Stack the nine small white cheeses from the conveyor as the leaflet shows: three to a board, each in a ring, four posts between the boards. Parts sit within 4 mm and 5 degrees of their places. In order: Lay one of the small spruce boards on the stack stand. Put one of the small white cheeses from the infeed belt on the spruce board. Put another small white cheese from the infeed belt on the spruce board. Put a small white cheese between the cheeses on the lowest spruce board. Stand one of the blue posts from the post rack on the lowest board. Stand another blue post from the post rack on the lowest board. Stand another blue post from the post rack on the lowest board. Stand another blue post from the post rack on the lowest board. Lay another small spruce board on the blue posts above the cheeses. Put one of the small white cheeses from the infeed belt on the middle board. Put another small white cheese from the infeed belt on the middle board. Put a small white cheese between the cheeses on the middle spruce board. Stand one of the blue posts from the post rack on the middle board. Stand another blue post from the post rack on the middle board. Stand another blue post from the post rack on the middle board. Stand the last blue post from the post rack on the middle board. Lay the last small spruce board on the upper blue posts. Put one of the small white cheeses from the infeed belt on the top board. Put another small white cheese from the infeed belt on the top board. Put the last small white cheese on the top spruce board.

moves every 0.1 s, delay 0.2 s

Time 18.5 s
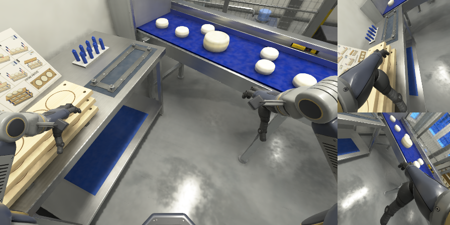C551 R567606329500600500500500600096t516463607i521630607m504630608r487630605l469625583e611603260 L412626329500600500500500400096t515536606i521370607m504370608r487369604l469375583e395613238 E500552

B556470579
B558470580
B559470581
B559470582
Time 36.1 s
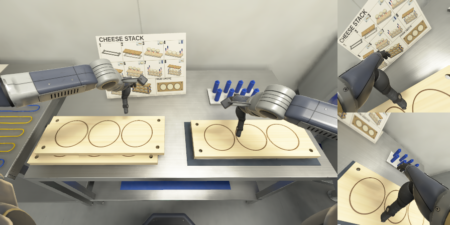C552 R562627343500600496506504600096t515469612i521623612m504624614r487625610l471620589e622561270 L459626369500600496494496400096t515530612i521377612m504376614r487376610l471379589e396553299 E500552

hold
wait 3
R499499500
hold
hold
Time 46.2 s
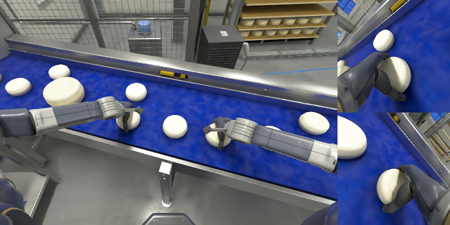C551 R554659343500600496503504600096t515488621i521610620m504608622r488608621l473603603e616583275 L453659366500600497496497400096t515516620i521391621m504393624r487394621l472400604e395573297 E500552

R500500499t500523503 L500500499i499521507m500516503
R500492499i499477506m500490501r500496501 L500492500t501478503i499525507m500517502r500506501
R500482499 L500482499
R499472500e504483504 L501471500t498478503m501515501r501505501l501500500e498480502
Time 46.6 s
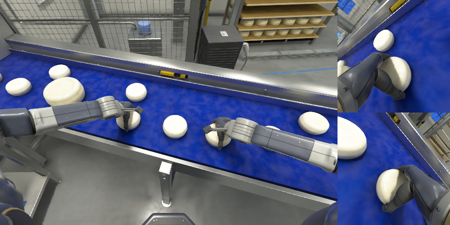C551 R554659344500600497503503600096t516487621i521611621m504607625r487603622l472602603e616583275 L452659366500600496496497400096t516512622i522388621m504394625r487397621l472399604e395573297 E500552

R499466498e504480504 L501465499e498476502
R500471498e503484503 L500471498t496477503e499482500
R500482498t497523503m501491501e501489503 L500481498
R499491499e500494503 L500491499t495478503
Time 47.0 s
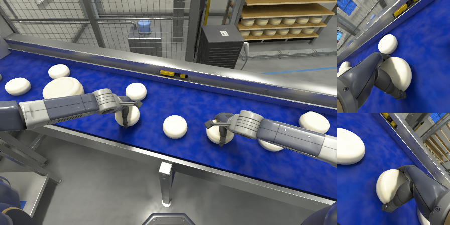C552 R554651343500600496503504600096t517487621i522610622m504606625r487602622l472602604e618577275 L453651366500600497496497400096t518513622i522389622m504395626r487399622l472399604e394566296 E500552

Re499498502 L500496500
hold
hold
Lt495478503i498525507m501515501
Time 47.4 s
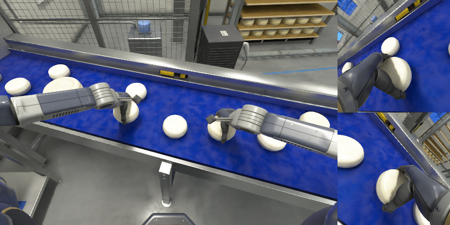C552 R554645343500600496503504600096t516487621i522610622m504606625r487602622l472602604e618574275 L453645366500600497496497400096t517513622i522389622m504395626r487399622l472400604e393563295 E500552

hold
R496495497 L502496494
R488490492501498500500 L506492485t495479503i498525507r501505501
R477484486501496500500t497523504r501497501e495496511 L511487473500501500500
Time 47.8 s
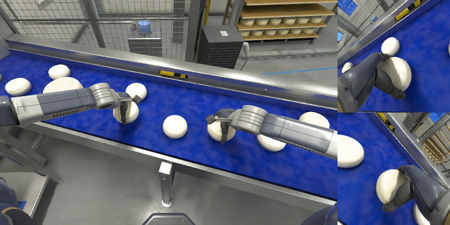C552 R554645343500600496504504600096t516487621i522610622m504606625r487602622l472602604e618575275 L453645366500600497496497400096t515514622i522386621m504394626r487399621l472400604e393563296 E500552

R466478480500495500500e491494519 L516484462500502501500
R463477479500495500500e488496522 L519482456500502501500
R467479481500495499500e487497522 L519482455500502500500
R475483485500496499500e488497519 L518483458499502500500
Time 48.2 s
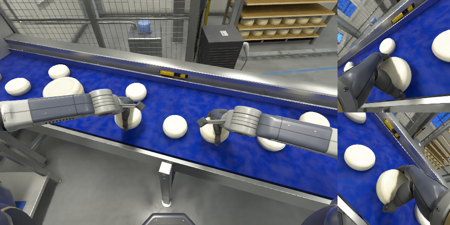C552 R542637336500600497497503600096t514486621i522610622m504606625r488602623l472602604e616573280 L459639353499600497494497400096t515515622i522387621m504394626r487398621l472400604e391561293 E500552

R483488489500497500500e491497513 L516485463499502500500t496479503
R490493494e496499507 L513488470500502500500
R496496497t500524504i498479505m500492501e497499504 L509491479
Re500499501 L505494488
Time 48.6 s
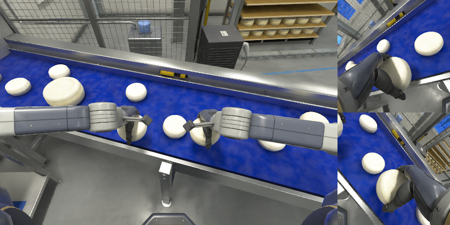C552 R532632331501600497492503600096t514486621i522609622m505606625r488602623l472602604e611572287 L466633335500600497492497400096t515515622i522387621m504394626r488398622l472400604e390559292 E500552

L502497495
L501498498t496480503i497525507
L500498498499501500500
L500498499
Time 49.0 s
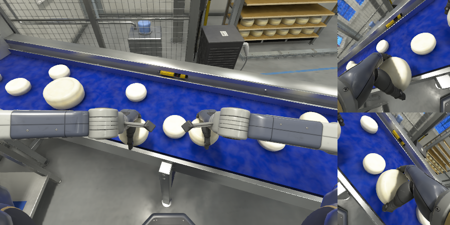C552 R532632331501600497492503600096t515487622i522610622m505606625r488603623l472602604e611572288 L468632331500600497491497400096t515515622i522387621m504394626r488398621l472400604e390558293 E500552

Lt496481503i498524507r501507502
hold
B501503503
Li498525507r501505501 B504510512
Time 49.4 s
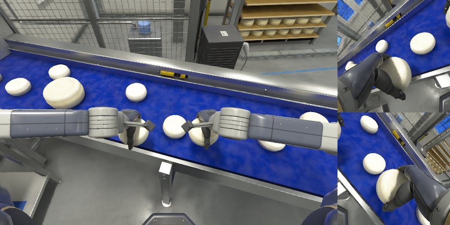C552 R532632331501600497492503600096t515487622i522611621m504607625r488603623l472602604e611572288 L468632331500600496490496401096t515515622i521387621m504394626r487398622l472400604e390558293 E500552

B508521525
B511533539
Rt498522502i498478506m500489501r501494501 B513543550
B516551558
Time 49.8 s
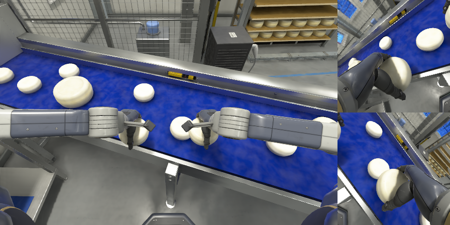C551 R531632331500600497492503600096t516487622i521612621m504608624r488604622l472602604e611572286 L467631332499600496490496401096t515515622i521387621m504394626r488398622l472400604e391558294 E500552

B517556565
Rt496520502r501493502 B518559569
B518560570
B517559568
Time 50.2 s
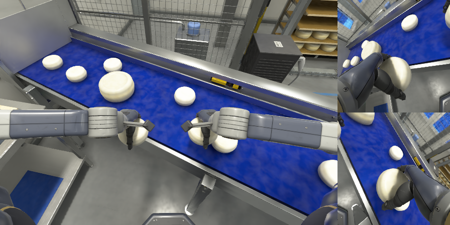C552 R531632331500600497492503600096t517489623i521613620m504609624r487605622l472602604e615572284 L467632331499600496490496401096t515515622i521387621m504394626r488398622l472400604e395558294 E500552

Rt495519502i499476507 B516555564
B515549558
B513541549
Rt494519501i499474507m501488501r502492502 B511532538
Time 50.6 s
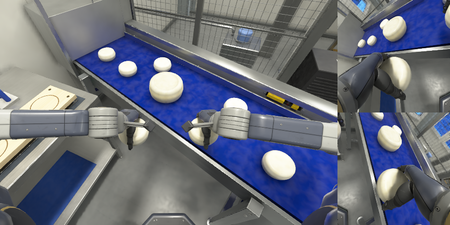C552 R532632330501600497492503600096t517488623i521613620m504609624r487605622l472602604e616572284 L468632331500600496490496401096t515515622i521387621m504394626r488398622l472400604e395558293 E500552

B508521525
Rt493518501 Lt497481502m501517501r501506501 B504510512
L504497498 B502502506
B506499510
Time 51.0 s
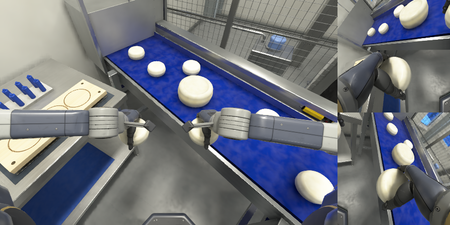C552 R533632330501600497492503600096t516489623i521613620m505609624r488605622l472602604e614572287 L469632331500600496490496401096t515515622i521387621m504394626r488398622l472400604e393558293 E500552

B513498519
Lt495483502i498524507r501507502 B519498529
B525498538
B531498546
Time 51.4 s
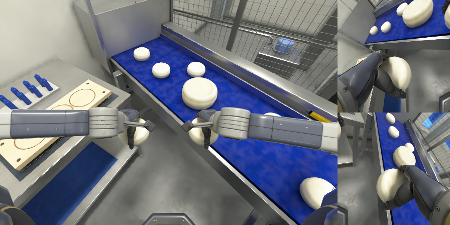C551 R532632332500600497492503600096t515489623i521613620m505610624r488605622l472602604e611572287 L468631332499600497490496401096t517513622i521387621m504394626r488398622l472400604e390558295 E500552

Lt494483502i499526507r501505501 B535498554
Rt495517501r501491502 B539498561
B542498566
B545498570
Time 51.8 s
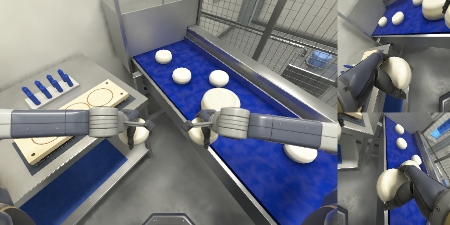C552 R532632331500600497492503600096t515489623i521613620m505610624r488605622l472602604e611572288 L468632332499600496490496401096t517514622i521387621m504394626r488398623l472400604e390558293 E500552

B548498574
B550498577
Rt496516501i499474507m500488501r501490502 B551498578
B551499578
